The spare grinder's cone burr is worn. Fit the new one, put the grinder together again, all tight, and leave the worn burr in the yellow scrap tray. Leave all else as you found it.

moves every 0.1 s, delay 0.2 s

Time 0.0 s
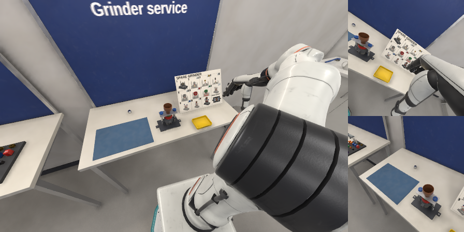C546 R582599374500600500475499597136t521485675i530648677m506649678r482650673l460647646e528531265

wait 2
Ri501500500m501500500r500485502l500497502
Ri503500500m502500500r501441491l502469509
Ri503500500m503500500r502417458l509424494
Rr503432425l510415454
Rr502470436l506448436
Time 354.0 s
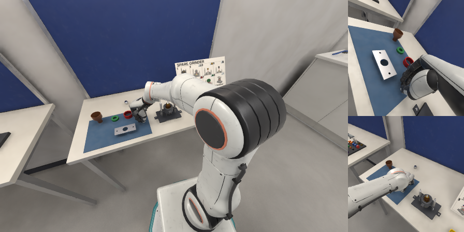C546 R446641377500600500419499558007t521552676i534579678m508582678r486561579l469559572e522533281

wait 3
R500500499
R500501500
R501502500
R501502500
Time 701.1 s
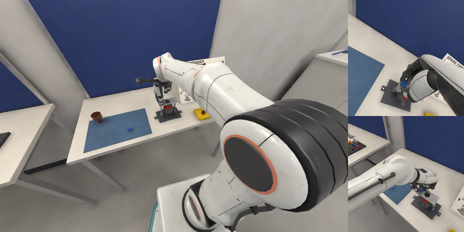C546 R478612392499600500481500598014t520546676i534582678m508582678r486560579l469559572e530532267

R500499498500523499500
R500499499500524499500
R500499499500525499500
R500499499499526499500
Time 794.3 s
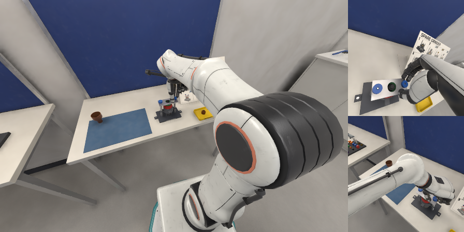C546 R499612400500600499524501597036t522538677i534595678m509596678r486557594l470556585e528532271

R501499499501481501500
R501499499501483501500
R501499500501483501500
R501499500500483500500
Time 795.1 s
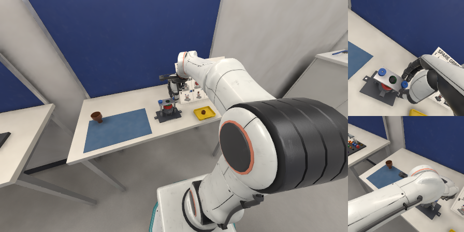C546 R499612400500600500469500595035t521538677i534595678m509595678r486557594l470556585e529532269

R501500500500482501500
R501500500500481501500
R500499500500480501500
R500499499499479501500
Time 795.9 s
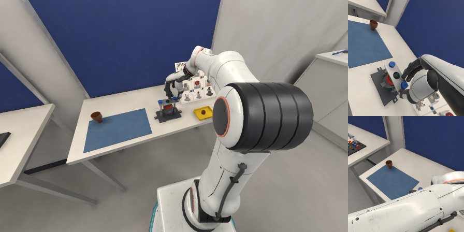C546 R499612400500600501420500559035t521538677i534595678m509595678r486557594l470556585e529533281

R501500499499473500500
R501501499499473500500
R501500500499474500500
R501500500498473500500
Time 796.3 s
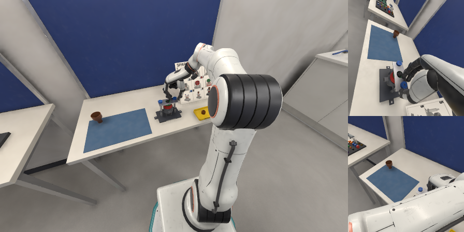C546 R500612400499600501403499523035t521538677i534595678m509595678r486557594l470556585e530536293

R500500499498473500500
R500501499498473499500t500499500
R500500499498473499500
R500500499498477499500
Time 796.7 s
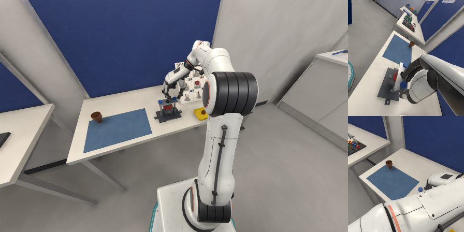C546 R500612400499600501402499483035t521538677i534595678m509595678r486557594l470556585e530541306

R500500499499482499500
R501500499499489499500
R501500499498495499500
hold
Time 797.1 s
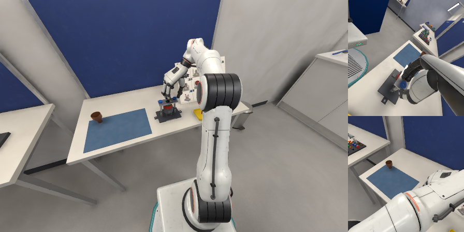C546 R500612400499600501412499453036t521537677i534595678m509595678r486557594l470556585e529546316

hold
hold
Rt501506500i500495500m500494500
hold
Rt500506500i500495500m500494500
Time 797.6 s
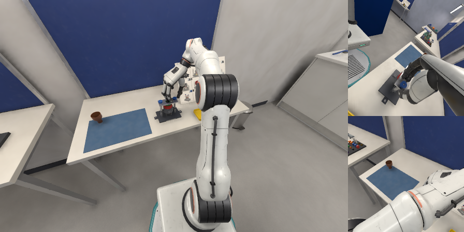C546 R500613400499600499413499451036t521537677i534595678m509595678r486557594l470556585e528548318

Rt500501500i500495500m500494500
Ri500495500m500494499
Ri500495500m500494499
Ri500495500m500495500
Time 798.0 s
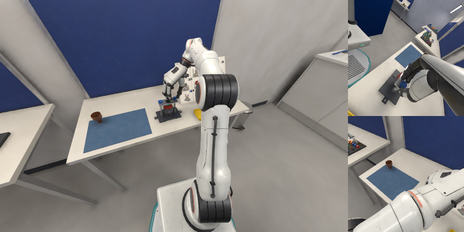C546 R500612400500600499413499451025t521542677i534589678m509589678r486557594l470556585e528548318

Ri500495500m500496500
Ri500494500m500501500
Rt501511497i499496498m500497498r500500499l500500499
Rt502528491i497490495m499489494r500500496l500501497
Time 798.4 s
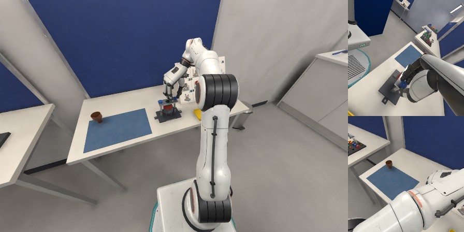C546 R500612400500600499413499451019t521542677i534583678m509582678r486557594l470556585e528548318

Rt504541484i496483492m499482491l501501496
Rt503532489i497485495m499486494r500500496l501501496
Rt503532489i497485494r500500496l501501497
R500499499500503500500t503533488i497484494r500500496l501501497
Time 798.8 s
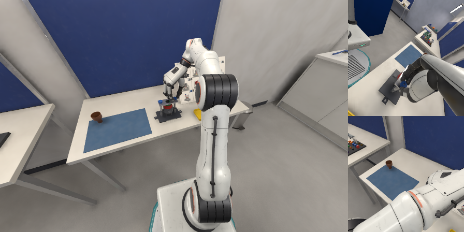C546 R500613400500600499413499451015t522545676i533582678m509581677r486557591l470556582e528548318

R500499499501508500500t503534488m499486493r500501496l500501497
R500499499501514500500t503535487m499485493r500501496l500501497
R500499499500520500500t504537486i497483493m499484492r500501496l500501497
R500499499500524500500t505541483i496481492m498482491r500501496l500501497
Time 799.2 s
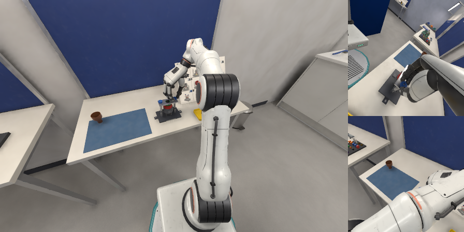C546 R500613400500600499410499456015t521545676i534581678m509581677r486557586l470558577e529547317

R500499498501525500500t506543482i496480492m498481490l500501497
R500499498502525501500r499501497
R500499498501525501500r499502498l500500499
R500499497501525500500
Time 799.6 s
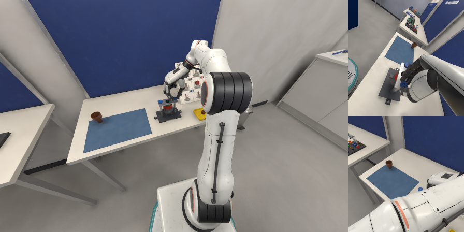C546 R500613400500600498401500488014t520545676i534581677m508581677r486559581l470559573e530541307

R500499497501525500500
R500499497501525500500
R500499498501525500500t510543482m499480490r500501499
R499499498502525500500
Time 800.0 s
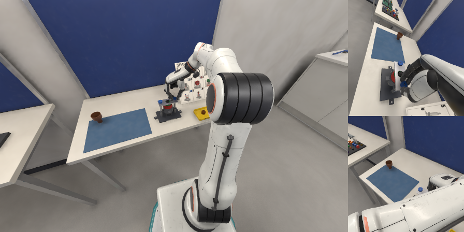C546 R500613400500600499402500521013t518546676i535580677m508581677r486560580l469559572e530536295

R499499497502525500500
R499499497501525500500
R499499497500524500500
R499499497501523500500
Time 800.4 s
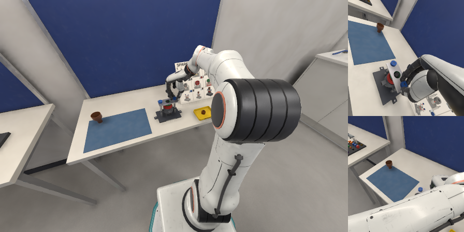C546 R500613400499600499417499555013t517546676i535580677m509581677r486561579l469559572e529533283

R499499498501521499500t512542482
R499499498500520499500
R499500497500519499500t513542482i494480491
R498500497500518500500
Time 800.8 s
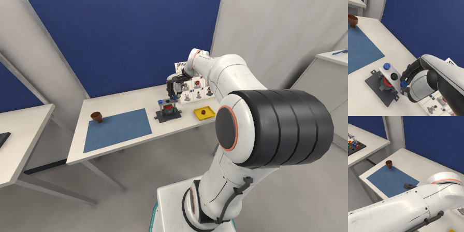C546 R500613401499600500444499583013t518546676i535580678m509581677r486561579l469559572e529532274

R498500498500517499500
R498500498500516499500
R498500497500516499500
R498500497500517500500
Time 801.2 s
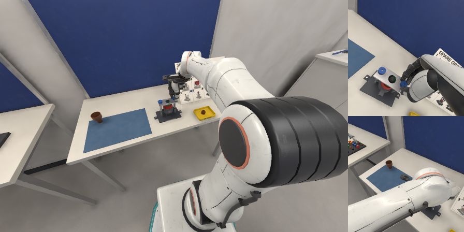C546 R500613401499600500469499595014t521546676i533582678m508581677r486561579l469559572e529532270

R498500497500517500500
R498499498500518499500t507541482i496477490
R497499498499519499500
R497500498499520499500
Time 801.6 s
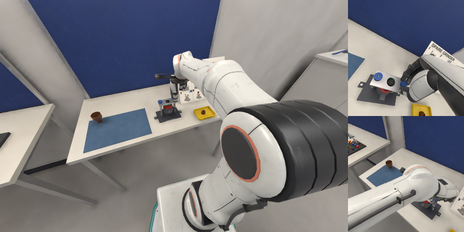C546 R500613401499600501493499600014t522547676i533583678m508581677r486561579l469559572e529532267

R497500498499522499500
R497499498499524499500
R497500499499525500500
R497500499499525500500
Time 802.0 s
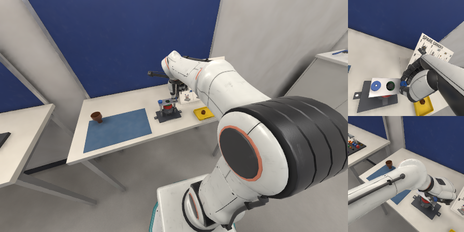C546 R500613401499600501524499597013t522547676i533583678m508581677r486561579l469559572e529532269

R497499499499525499500
R497499499499525499500
R497499499499525500500
R497499500499525500500t506540484i496476490
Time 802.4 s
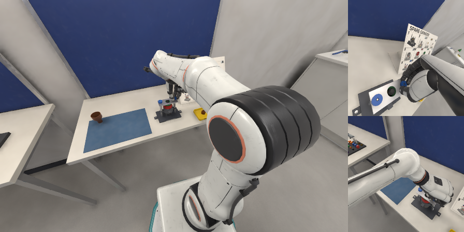C546 R500613401499600502554499584013t522547676i533583678m508581677r486561579l469559572e526532276

R497499500498525500500
R497499500498524500500
R498499500499524500500
R498499500499525500500
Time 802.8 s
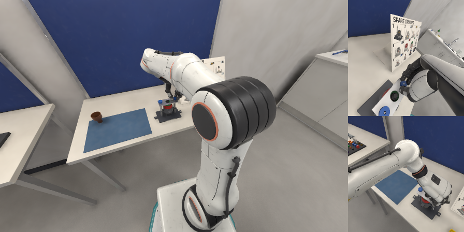C546 R500613401500600502584499554013t521548676i535583678m508581677r486561579l469559572e521534286

R498500500499525500500
R499500500499525500500
R499500500499525500500
R499500500499525500500t507539483i494475489
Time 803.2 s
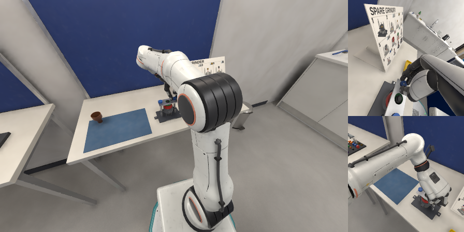C546 R500613400500600501598499519012t521548676i535583678m508581677r486561579l469559572e515538296

R499500500499525500500
R499500500499523501500
R500500500499517501500
R500500500499510500500
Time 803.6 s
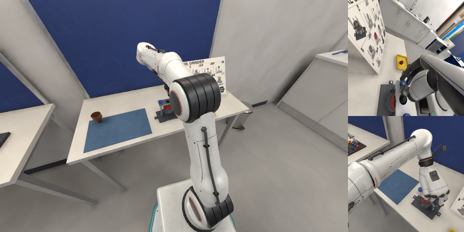C546 R500613400501600501598499482012t521548676i537582678m508580677r486561579l469559572e511544307

R500500500500505500500
hold
hold
Rt506530489i494481493m499485493
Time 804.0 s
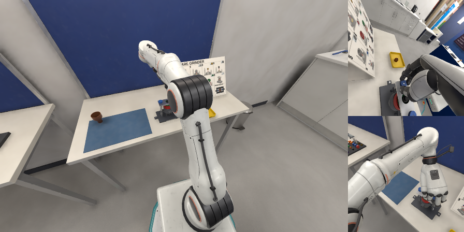C546 R500613400501600500594499465011t521548676i537582678m508580677r486561579l469559572e509547312

Rt502510497i497493498m500495498
Rt500499500i500501500m500501500
Rt500499500i500501500
Rt500499500i500501500m500501500
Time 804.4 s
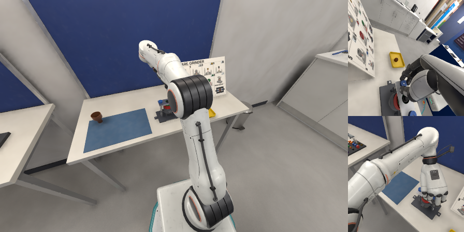C546 R500613400501600501594499465013t521547676i537583678m508581677r486561579l469559572e509547313

Rt500498500i500501500m500502500
Rt500495500i500506499m500507500r500499502l500499502
Rt500489500i499511499m501514500
Rt501488501i497510500m501514500r500497508l501497507
Rt501489501i497505500m501506500r500498506l501499504
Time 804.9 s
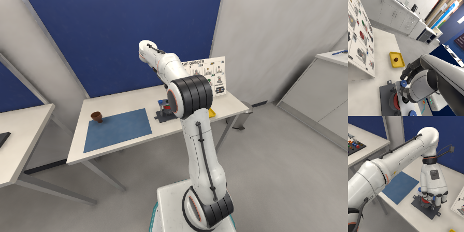C546 R500613401501600501594500465022t521544676i537589678m508587678r486560580l469559573e509547313

Ri498500500l502497505
R501499499m500498500r500500503l501498504
R501499500500499500500l501498504
R501499500500494500500t500499500r500500503
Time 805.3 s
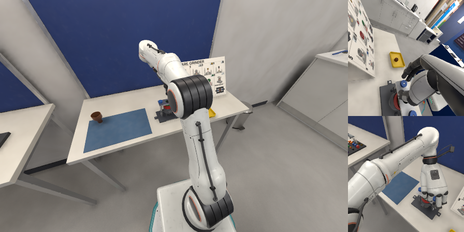C546 R500613401501600501594500465041t522534676i534596678m509596678r486558587l470555579e509547313

R500499499500488500500t500501500r500500503l500500502
R500499498500481500500t500502500r500500503l500501502
R500499498500476500500t500503500r500500503
R500499498500474500500t499503500l500501501
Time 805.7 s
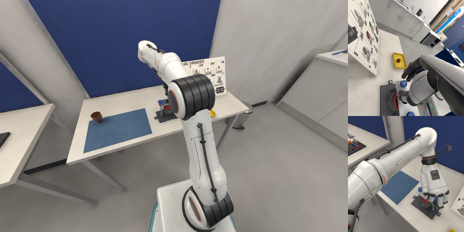C546 R500613401500600500597500477041t522532677i534595678m509595677r486557591l470554583e510545310

R500499499501473500500
R501499499501473500500t498502500
R501499498501473500500
R501499498501473500500
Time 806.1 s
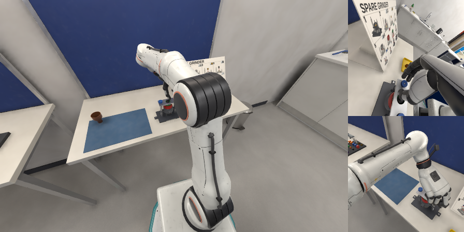C546 R500613401500600500599500516037t523537676i534595678m509595677r486557594l470555585e514540300

R500499498501473500500t499499501
R500499498501473500500
R500498498501473500500
R501499498501473501500t499497500
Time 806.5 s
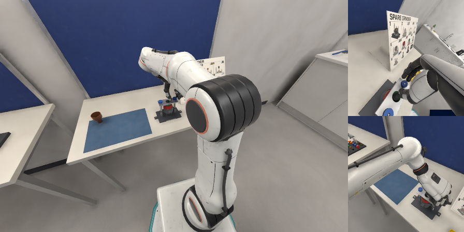C546 R499613401501600500584500554034t522540676i534595678m509595677r486557594l470555585e519535288

R501499499501473501500t499498500
R501500499501474500500
R501500499501474500500
R502500499501474501500
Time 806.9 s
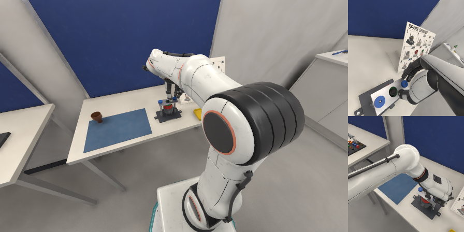C546 R499613401500600500560500580038t521537677i534596678m509595677r486557594l470555585e525533278

R502500499501474501500t499499500
R502500499501476501500
R502500499501478501500
R502499500501480501500t500501499
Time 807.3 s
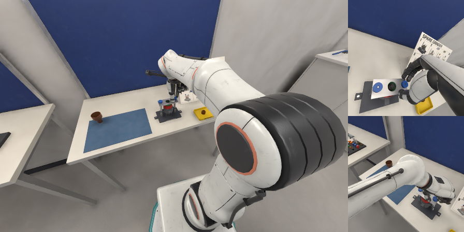C546 R499613400500600499524500597037t521536677i534595678m509595677r486557594l470555585e528532271

R501499500501482501500t501502500m500500501
R501499500501483501500
R501499499501484501500
R501499499500484501500m500501500
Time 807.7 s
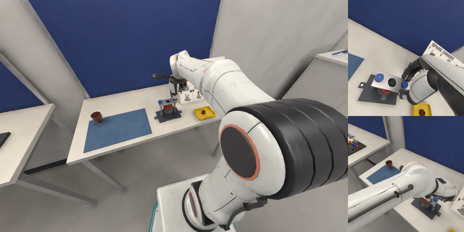C546 R499613400500600500490500600036t521537677i534595678m509595678r486557594l470555585e529532268

R501499499500484501500
R501499500500483501500
R501499500500483501500
R501499500500482501500
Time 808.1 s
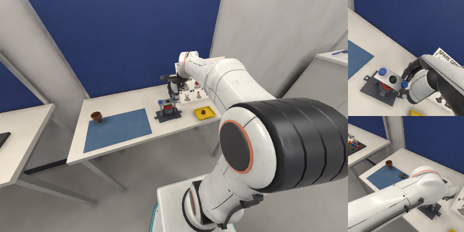C546 R499613400500600500469500595036t521538677i534595678m509595678r486557594l470555585e529532269

R501500500500482501500
R501499500500485501500
R501499499499489500500
hold
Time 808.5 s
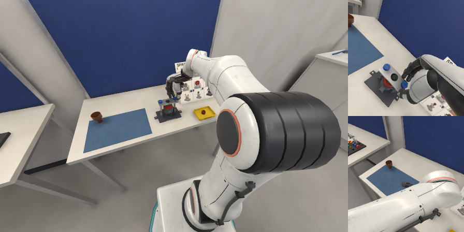C546 R499612400499600501442499582036t521538677i534595678m509596678r486557594l470555585e529532273

R500500500500499501500
R501500500500500501500
R501500499
Rt500504500i500498500m500497500
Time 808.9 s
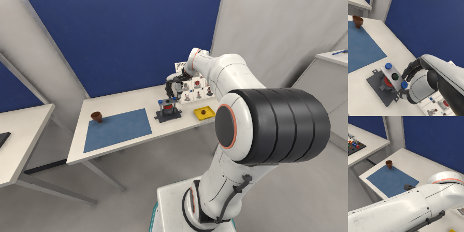C546 R499612400499600500436499577036t521538677i534595678m509596678r486557594l470555585e529532276

Rt500506500i500496500m500495500
Rt500506500i500496500m500495500
Rt500505500i500496500m500495500
Rt500500499i500496500m500495500
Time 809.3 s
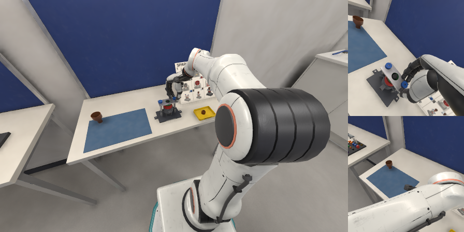C546 R499613400499600500436499577028t521542677i534593678m509592678r486557594l470555585e529532276

Rt500500499i500496500m500495500
Ri500496500m500495500
Rt500499500i500496500m500499500
R501499499500501500500i500496500
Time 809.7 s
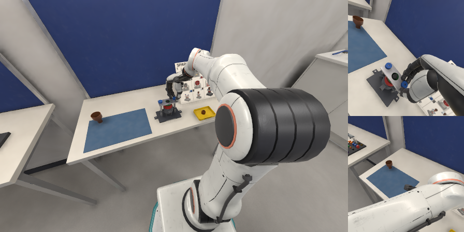C546 R499612400499600500437499577023t521543676i534588678m509586678r486557594l470555585e529532276

R501499499500504500500i500496500
R500499499500508500500i500495500
R500500499500513500500i500495500
R500500499500517500500t501508498i499497499m500495498
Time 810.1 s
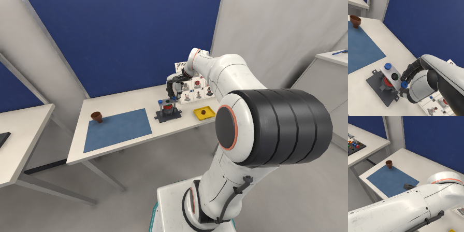C546 R500612400499600500439499579021t521542676i534583678m509586678r486557594l470555585e529532275

R501500499500518499500t502526492i497489495m499487494r500500497l500501497
R501500499500518499500t504541484i496482492m498479490r500500496l501500496
R501500499501517499500t505544481i496479490m498476488r500500496l501501496
R502499500501516499500i496479491m499476488r500500496l501501496
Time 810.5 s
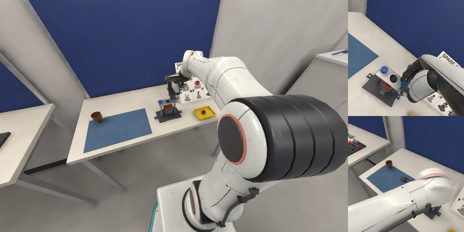C546 R499613400499600500458500591015t522546675i533580678m509586678r486558593l470556584e529532271

R501499500500515500500m500476488r500500496
R501499500500516500500t504542481r500501496l500501497
R501499500500517499500r500501496l500501497
R500499499500517499500
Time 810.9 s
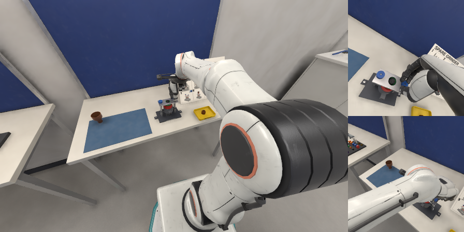C546 R499613400499600500485500599012t522548675i535578677m509585677r486558587l470557578e529532268

R501499499500518499500r499501496l500501497
R501499499500519500500
R501499499500520500500m497475488r499501497l500501497
R501499499500521500500
